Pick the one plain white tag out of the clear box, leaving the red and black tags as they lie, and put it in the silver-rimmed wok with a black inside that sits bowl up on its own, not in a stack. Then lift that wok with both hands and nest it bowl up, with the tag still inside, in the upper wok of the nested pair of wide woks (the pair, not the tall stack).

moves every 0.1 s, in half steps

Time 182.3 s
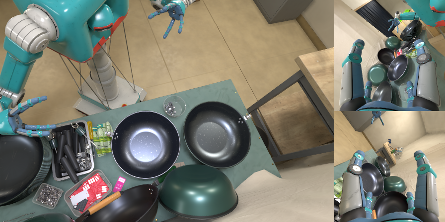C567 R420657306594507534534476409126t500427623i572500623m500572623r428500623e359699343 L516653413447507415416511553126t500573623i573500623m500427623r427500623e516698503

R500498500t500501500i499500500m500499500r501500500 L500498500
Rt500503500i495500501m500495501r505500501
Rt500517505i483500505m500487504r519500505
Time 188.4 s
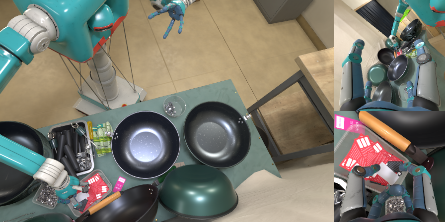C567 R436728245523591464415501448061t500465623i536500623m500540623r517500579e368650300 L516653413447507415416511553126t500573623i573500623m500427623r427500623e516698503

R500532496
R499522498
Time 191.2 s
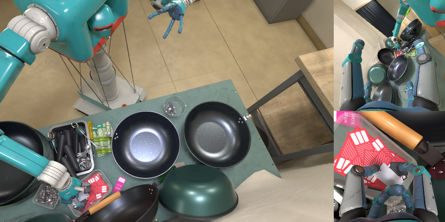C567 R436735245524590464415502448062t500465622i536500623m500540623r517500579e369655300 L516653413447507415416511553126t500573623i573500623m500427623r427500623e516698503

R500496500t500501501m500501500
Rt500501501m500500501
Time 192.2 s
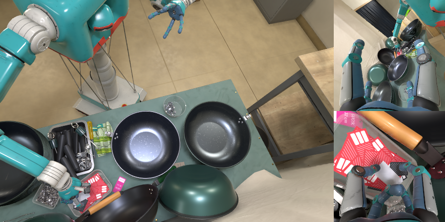C567 R436735245524590464415502448059t500465623i536500623m500537623r517500579e369655300 L516653413447507415416511553126t500573623i573500623m500427623r427500623e516698503

hold
Rt500501500m500497500
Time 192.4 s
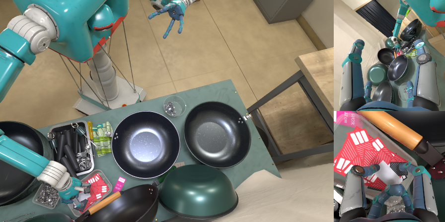C567 R436735245524590464415502448058t500464623i536500623m500535623r517500579e369655300 L516653413447507415416511553126t500573623i573500623m500427623r427500623e516698503

hold
Rt500502501m500497500
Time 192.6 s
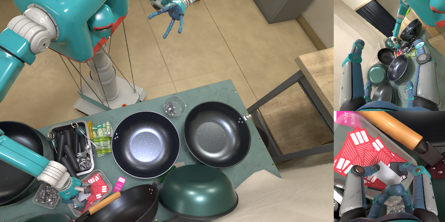C567 R436735245524590464415502448057t500464623i536500623m500534623r517500579e369655300 L516653413447507415416511553126t500573623i573500623m500427623r427500623e516698503

Rt500501501
hold
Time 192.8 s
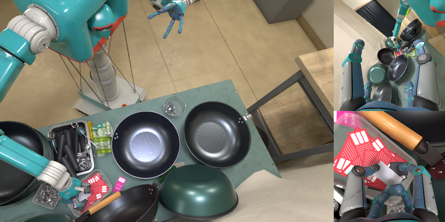C567 R436735245524590464415502448057t500465623i536500623m500534624r517500579e369655300 L516653413447507415416511553126t500573623i573500623m500427623r427500623e516698503

Rt500502500m500496499
Rt500503500
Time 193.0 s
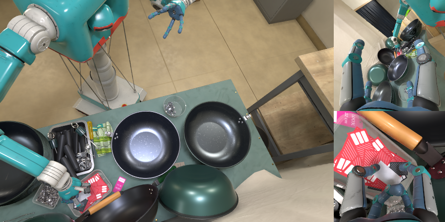C567 R436735245524590464415502448056t500464624i536500623m500534624r517500579e369655300 L516653413447507415416511553126t500573623i573500623m500427623r427500623e516698503

Rt500504499
hold
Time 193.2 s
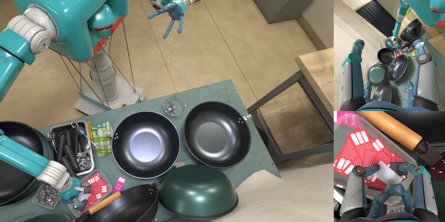C567 R436735245524590464415502448056t500465624i536500623m500534624r517500579e369655300 L516653413447507415416511553126t500573623i573500623m500427623r427500623e516698503

R497498499502500499500t500503499
hold
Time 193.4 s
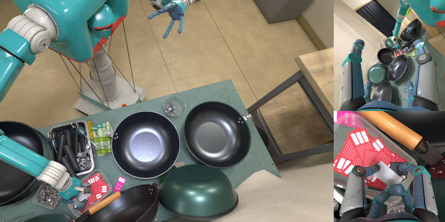C567 R436735245524591465415502448056t500465623i536500623m500534624r517500579e369655300 L516653413447507415416511553126t500573623i573500623m500427623r427500623e516698503

hold
R500496500
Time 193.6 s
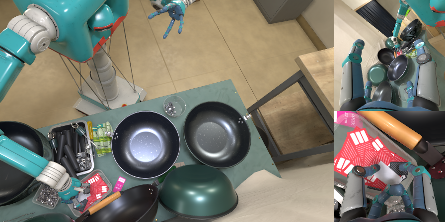C567 R436735244524591465415503448056t500465623i536500623m500534624r517500579e369655300 L516653413447507415416511553126t500573623i573500623m500427623r427500623e516698503

hold
hold
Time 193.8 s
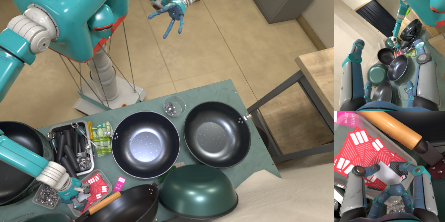C567 R436735244524591465415503448056t500465623i536500623m500534624r517500579e369655300 L516653413447507415416511553126t500573623i573500623m500427623r427500623e516698503

hold
Rt500502499
